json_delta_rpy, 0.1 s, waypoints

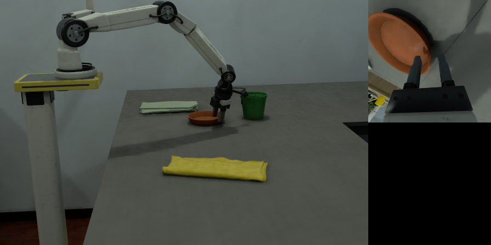R 598 269 40, -18 31 -93, 47 -81 -36, 29. Camera 396 -1712 571, 3 96 -27, 100 -4 -3

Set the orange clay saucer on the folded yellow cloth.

{"arm": {"position": {"x": -3.6, "y": 6.4, "z": -17.2}, "rotation": {"roll": -0.3, "pitch": -0.2, "yaw": 0.3}}}
